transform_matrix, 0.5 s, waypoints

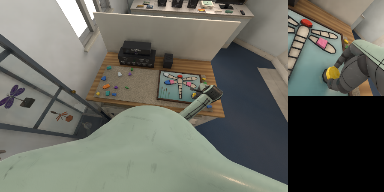R 520 -373 57, 0 0 -100, 91 -42 0, 21, tips 19 28 149, 20 82 150, 8 54 76, -13 51 67. Camera 94 7 746, 47 5 -88, 12 -99 0
matrix: 0.424 0.906 0.001 0.520 0.906 -0.424 -0.001 -0.373 -0.001 0.001 -1.000 0.057; gripper: 0.021; thumb: 0.019 0.028 0.149; index: 0.020 0.082 0.150; middle: 0.008 0.054 0.076; ring: -0.013 0.051 0.067

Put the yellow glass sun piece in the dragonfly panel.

matrix: 0.423 0.906 0.001 0.519 0.906 -0.423 -0.002 -0.372 -0.002 0.002 -1.000 0.043; gripper: 0.006; thumb: 0.020 0.039 0.147; index: 0.022 0.072 0.148
